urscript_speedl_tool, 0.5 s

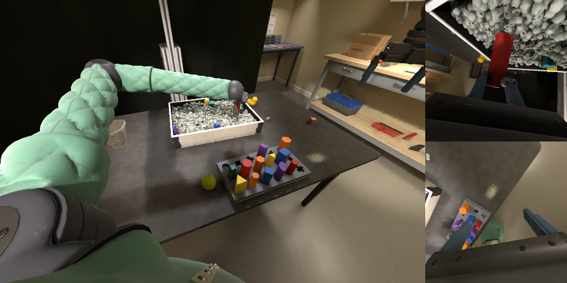R 593 193 494, 0 100 0, 91 0 -41, 110. L 145 385 774, 25 58 77, -95 0 31, 36. Base. Head 24 42. Camera 593, 0 68 73, 100 0 0

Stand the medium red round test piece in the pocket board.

speedl(in_tool([0.001, 0.000, 0.001, 0.00, 0.00, 0.00]), a=5) # right
rq_move(0) # right
speedl(in_tool([-0.008, -0.001, -0.019, 0.00, -0.12, 0.01]), a=5) # left
rq_move(224) # left
set_base([0.000, 0.000, 0.000])
set_head([0.00, 0.00])
